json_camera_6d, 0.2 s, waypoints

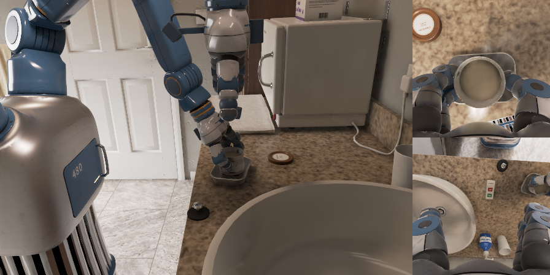R 33 -68 475, 5 92 39, 6 -39 92, 115, tips 0 -72 116, 15 70 117, -15 70 117. L 58 46 794, 52 83 20, -29 39 -88, 54, tips 0 38 116, 15 -38 117, -15 -39 117. Camera 408, -5 -92 -39
{"right": {"position": [0.033, -0.068, 0.475], "rotation": [-0.997, 0.018, 0.077, 0.064, -0.390, 0.918], "gripper": 0.115, "thumb": [0.000, -0.072, 0.116], "index": [0.015, 0.070, 0.117], "middle": [-0.015, 0.070, 0.117]}, "left": {"position": [0.058, 0.046, 0.794], "rotation": [0.805, -0.397, -0.440, -0.289, 0.386, -0.876], "gripper": 0.054, "thumb": [0.000, 0.038, 0.116], "index": [0.015, -0.038, 0.117], "middle": [-0.015, -0.039, 0.117]}}

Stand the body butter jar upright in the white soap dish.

{"right": {"position": [0.033, -0.068, 0.475], "rotation": [-0.997, 0.018, 0.078, 0.064, -0.390, 0.918], "gripper": 0.115, "thumb": [0.000, -0.072, 0.116], "index": [0.015, 0.070, 0.117], "middle": [-0.015, 0.070, 0.117]}, "left": {"position": [0.059, 0.050, 0.796], "rotation": [0.805, -0.397, -0.441, -0.289, 0.386, -0.876], "gripper": 0.041, "thumb": [0.000, 0.029, 0.114], "index": [0.015, -0.031, 0.116], "middle": [-0.015, -0.031, 0.116]}}
